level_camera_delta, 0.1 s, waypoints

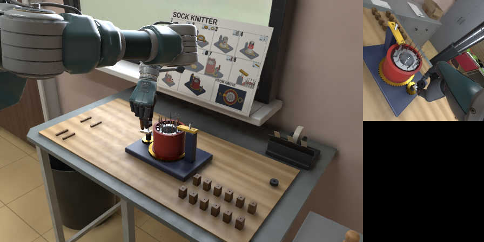R -93 529 952, -1 100 1, -20 0 -98, 10, tips 16 30 124, 16 65 125, 6 45 63, -10 43 56, -22 42 51. Base. Camera 636, 2 48 88, 100 -4 0

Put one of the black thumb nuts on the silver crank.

R500502500500500500490t501512497i502487496m500499500r500500500l501499501 B500500500
